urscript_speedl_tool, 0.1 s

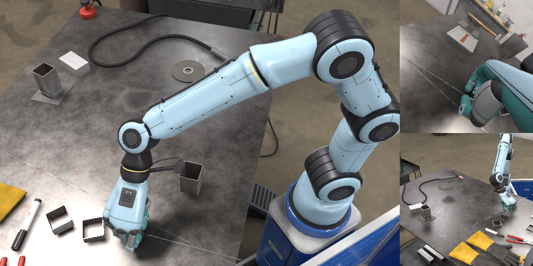R -146 865 409, 0 100 1, -27 1 -96, 1, tips 21 42 128, 22 70 130, 8 52 89, -12 47 79, -25 46 71. Camera 1723, 0 76 65, 100 0 0

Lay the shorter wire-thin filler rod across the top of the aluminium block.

speedl(in_tool([-0.002, 0.000, 0.011, 0.00, 0.00, 0.00]), a=5)
rq_move(252)
set_thumb([0.000, 0.000, 0.000])
set_index([0.000, 0.000, 0.000])
set_middle([0.000, 0.000, 0.000])
set_ring([0.000, 0.000, 0.000])
set_little([0.000, 0.000, 0.000])
